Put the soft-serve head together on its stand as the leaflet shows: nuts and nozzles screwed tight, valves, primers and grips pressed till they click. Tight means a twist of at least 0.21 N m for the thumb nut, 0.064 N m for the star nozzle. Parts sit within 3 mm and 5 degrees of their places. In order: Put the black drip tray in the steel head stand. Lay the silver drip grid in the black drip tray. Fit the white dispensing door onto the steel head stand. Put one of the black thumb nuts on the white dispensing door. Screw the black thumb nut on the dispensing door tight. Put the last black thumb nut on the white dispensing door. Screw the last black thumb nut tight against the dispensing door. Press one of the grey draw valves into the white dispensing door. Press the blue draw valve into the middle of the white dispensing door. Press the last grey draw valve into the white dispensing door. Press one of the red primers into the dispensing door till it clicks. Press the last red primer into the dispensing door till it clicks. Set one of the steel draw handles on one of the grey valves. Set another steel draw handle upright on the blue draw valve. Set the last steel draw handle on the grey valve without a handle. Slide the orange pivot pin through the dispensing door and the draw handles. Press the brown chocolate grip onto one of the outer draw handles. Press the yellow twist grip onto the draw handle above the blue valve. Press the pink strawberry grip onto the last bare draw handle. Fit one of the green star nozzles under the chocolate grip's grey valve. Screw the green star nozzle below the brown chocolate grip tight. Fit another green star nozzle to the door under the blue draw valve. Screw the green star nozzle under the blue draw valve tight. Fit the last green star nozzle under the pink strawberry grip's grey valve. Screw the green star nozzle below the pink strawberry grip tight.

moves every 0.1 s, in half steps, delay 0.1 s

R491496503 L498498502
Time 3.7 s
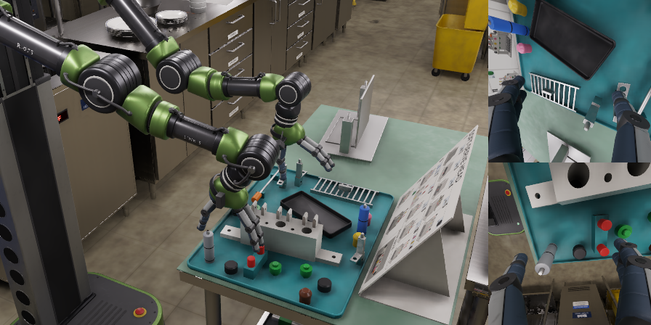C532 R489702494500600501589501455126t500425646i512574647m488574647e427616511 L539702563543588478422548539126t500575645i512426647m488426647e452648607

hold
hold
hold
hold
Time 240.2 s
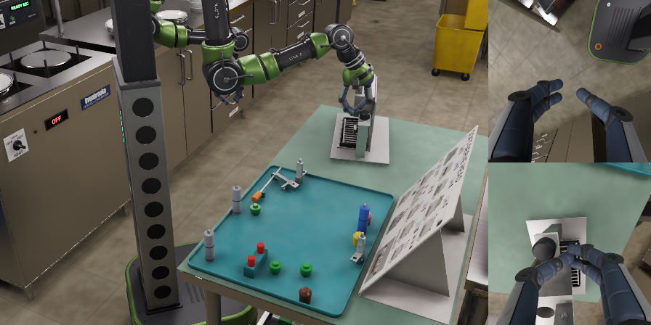C532 R581685620498600500402498518000t500498639i512505642m488505642e483648604 L486721722519598507408520468020t500519645i512482647m488482647e413641697

R502500502t500509496m500492498
Rt500508496i500491497m500491497
Rt500509495i500491496
Rt500510495i500491496m500491496
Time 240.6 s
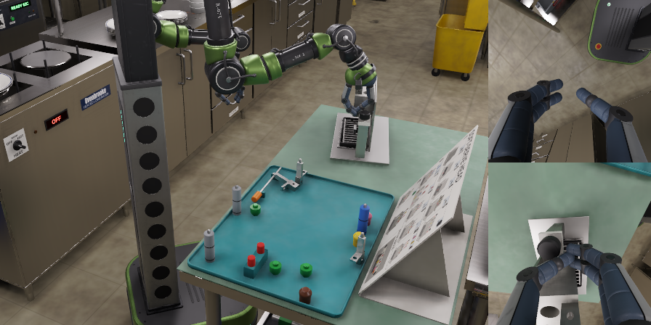C532 R583685621498600499401498517000t500498640i512504643m488504643e484648604 L487721723519598507408520467020t500519645i512482647m488482647e414641697

R496494497i500491496
R496486499
R498474502t500511494i500491496m500491496
R498460502i500490496
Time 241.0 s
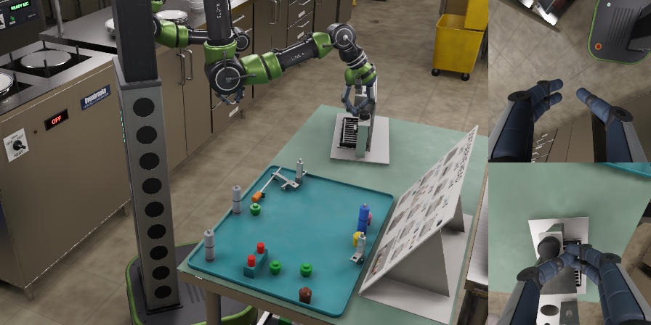C532 R582684620498600500401498517000t500498640i512503643m488503643e484648604 L486721722519598507408520467020t500519645i512482647m488482647e414641698

R500460502t500494505i500503503m500503503
R498474500t500495505i500502503m500502503
Rt500497504i500500503m500500503
Rt500502499i500498499m500498499
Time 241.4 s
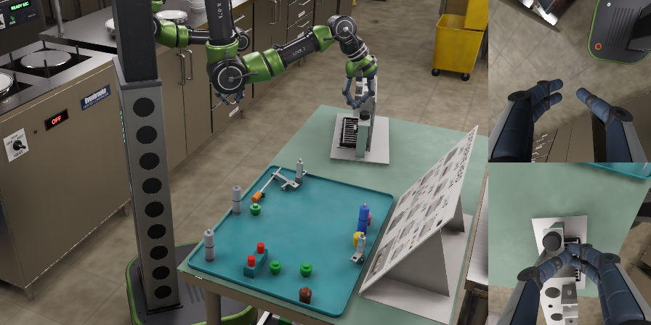C532 R583679621498600499401499517000t500495644i512506646m488506646e486647605 L486721722519598507408520467020t500519645i512482647m488482647e414641697

Rt500512493i500490495m500490495
Rt500520488i500484491m500484491
Ri500484492
Ri500485493m500486493
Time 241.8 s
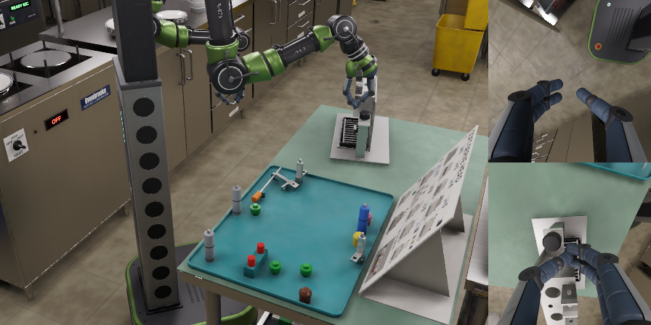C532 R582678620498600500401498517000t500498642i512502645m488503645e486647605 L486721722519598507408520467020t500519645i512482647m488482647e414641697

R498498502
hold
R498498502
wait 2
R505498495500494500500t500515492i500487494m500487494
R512498490500488500500t500504497i500498497m500498498
R521496483502478500500t500484502i500515501m500513501
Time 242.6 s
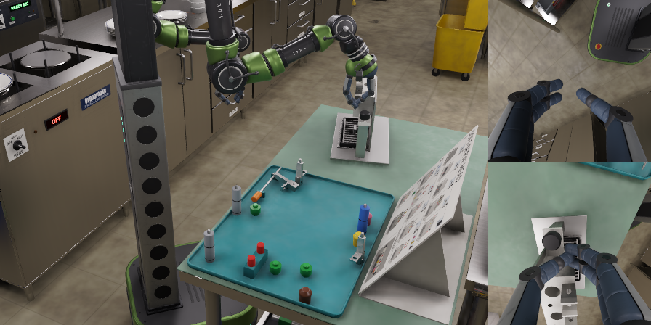C532 R583678621498600499401498516000t500499642i512502645m488502645e486647605 L486721722519598507408520467020t500519645i512482647m488482647e414641697

R526498478502472500500t500475503i500523501m500520501
R526502482500474500500i500520502m500524502
R516504489500482500500t500483501i500517501m500518501
hold
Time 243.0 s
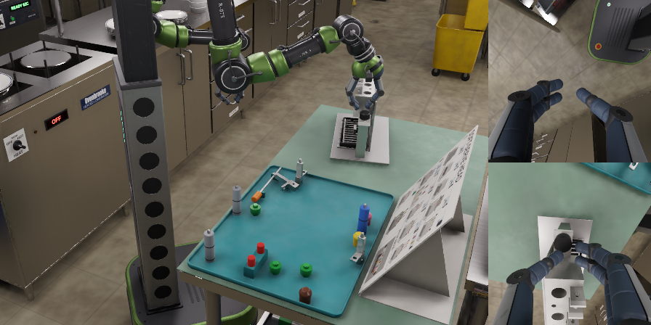C532 R587678618498600500400498502024t500478645i512520646m488519646e489647605 L486721722519598507408520467020t500519645i512482647m488482647e414641697

hold
R498498500t500498500
hold
hold
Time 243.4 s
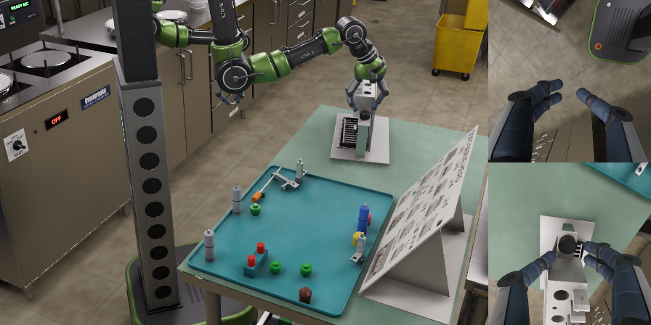C532 R588679617498600500400498498042t500470645i512529647m488529646e490647605 L487721722519598507408520467020t500519645i512482647m488482647e414641697

R501504496500508498500
R501510494500514498500
R501518492500522500500
R504524491500522500500
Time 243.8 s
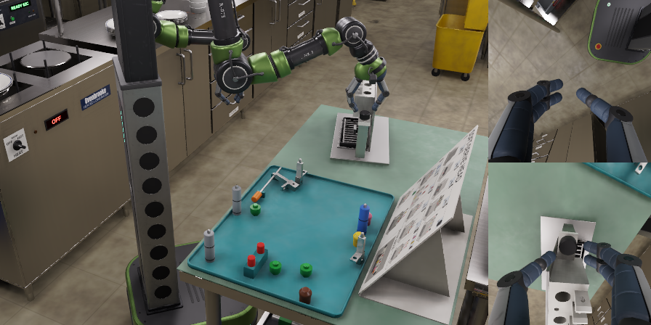C532 R588680617498600500400498502042t500470645i512529647m488529646e490647605 L487721722519598507408520467020t500519645i512482647m488482647e414641697

R503526492500516500500
R501524494
R499516496498504500500
hold
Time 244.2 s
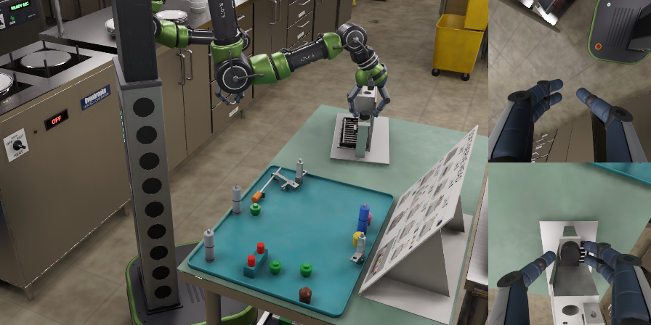C532 R589684616498600500401498512042t500470645i512529647m488529646e490647605 L487721722519598507408520467020t500519645i512482647m488482647e414641697

R498502500
hold
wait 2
Rt500504500i500495500m500496500
hold
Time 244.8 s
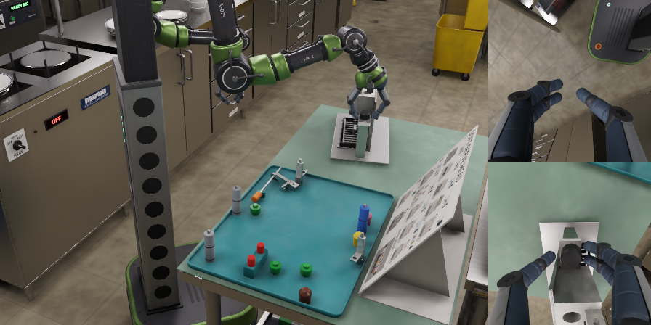C532 R589685616498600499401498513042t500470645i512529647m488529646e490647605 L486721722519598507408520467020t500519645i512482647m488482647e414641697

Rt500504500i500495500m500496500
Rt500504500i500495500m500496500
Rt500504500i500495500m500496500
Rt500504500i500495500m500496500
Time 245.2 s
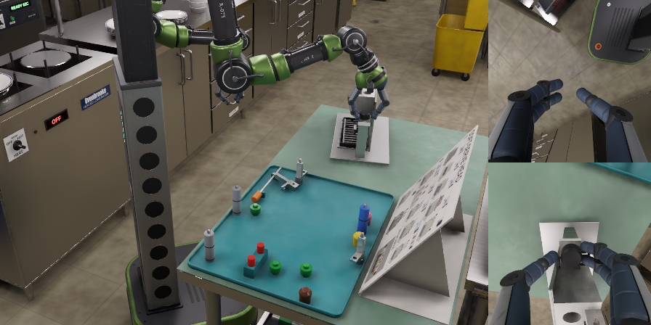C532 R589685616498600499401498513033t500474645i512524647m488525646e490647605 L486721722519598507408520467020t500519645i512482647m488482647e414641697

Rt500504500i500495500m500496500
Rt500504500i500500499m500496500
Rt500504500i500501499m500496500
Rt500503499i500495499m500498499
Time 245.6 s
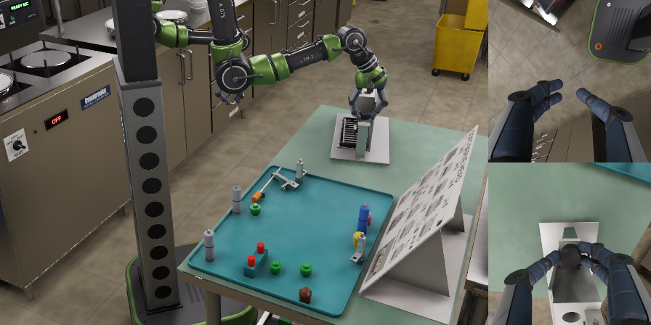C532 R589685616498600499401498513025t500479645i512521647m488521647e489647605 L486721722519598507408520467020t500519645i512482647m488482647e414641697

Rt500511496i500488497m500492497
Rt500514494i500485496m500488496
hold
Rt500514495
R498498500500504498500
R498498500500510498500
R498496498500518500500
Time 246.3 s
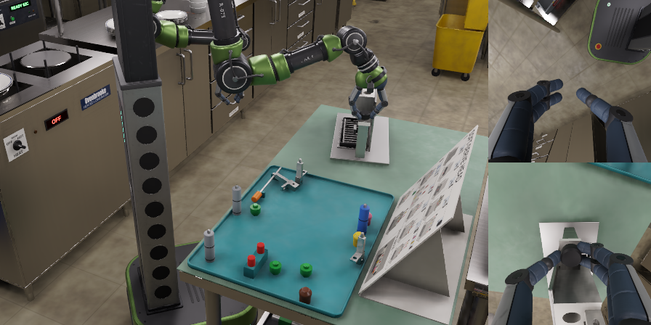C532 R589685616498600499401498513022t500481645i512520646m488520646e489647605 L486721722519598507408520467020t500519645i512482647m488482647e414641697

R498496498500522500500
R498498498500522500500
R498498498500522500500
R496496497500522500500m500488496
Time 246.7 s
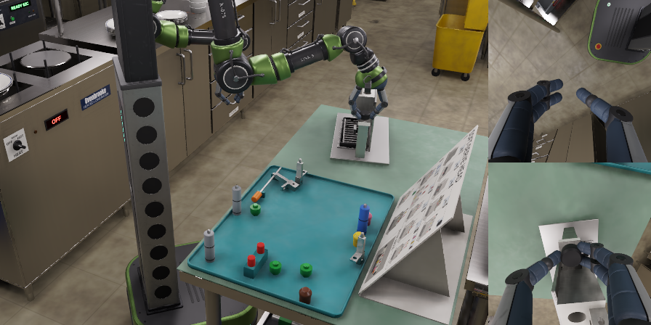C532 R589685615498600500403498524022t500481645i512520646m488520646e490647605 L487721723519598507408520467020t500519645i512482647m488482647e414641697

R496496497498522500500t500515494i500485495m500486495
R496496497498522500500t500513495i500487496m500488496
R496496497498522500500
R496498497500522500500t500516493i500485495m500487495
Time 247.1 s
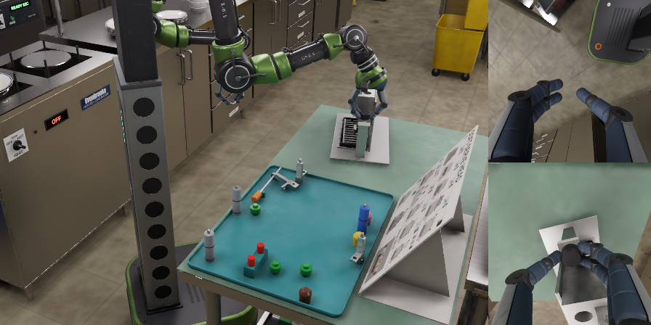C532 R589685615498600500407498536022t500481645i512519646m488520646e491647606 L487721723518598507408520467020t500519645i512482647m488482647e414641697

R496498497500522498500t500518492i500484494m500485494
R496498497500522500500t500516493i500485495m500486495
R496496497498522500500t500518493i500484495m500485495
R496496497498524500500t500520491i500482493m500484494
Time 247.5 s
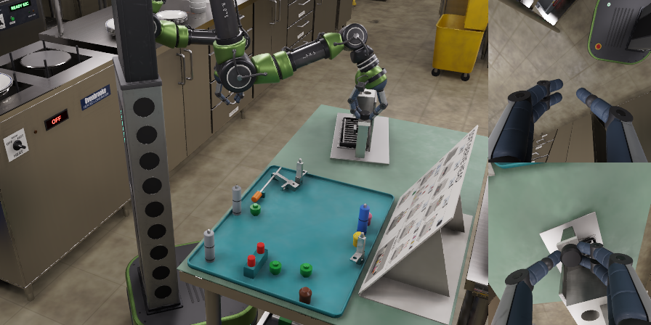C532 R589685615498600500412498548021t500481644i512519646m488519646e492647606 L487721723519598507408520467020t500519645i512482647m488482647e414641697

R496496497498524500500
R496496497500522500500
R496496497500522500500
R496496497500518500500
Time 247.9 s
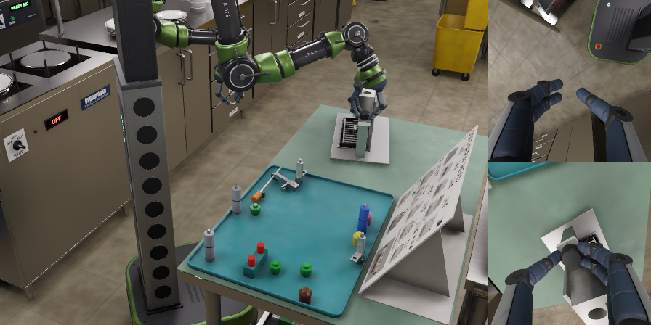C532 R589685615498600500420499560021t500481644i512519646m488519646e493647607 L487721723519598507408520467020t500519645i512482647m488482647e414641697

hold
hold
hold
hold
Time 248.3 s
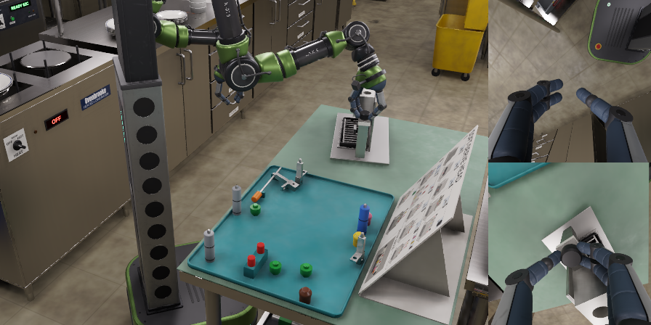C532 R589685615498600500425498566021t500481644i512519646m488519646e494646607 L487721722519598507408520467020t500519645i512482647m488482647e414641697

R496496497498510500500
R496496497498518500500
R496496499498526500500
R498496502498526502500
R498496502496522501500
